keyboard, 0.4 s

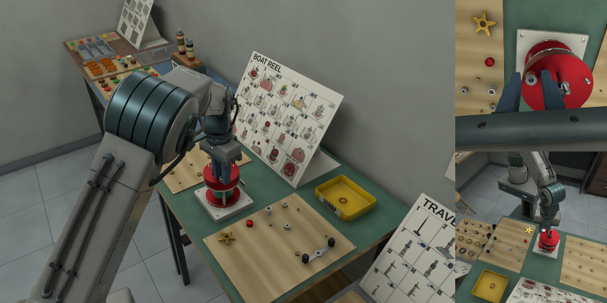R -47 606 686, 0 100 -1, -65 1 76, 25. Camera 731, -3 61 79, 100 5 0

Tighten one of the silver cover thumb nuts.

-
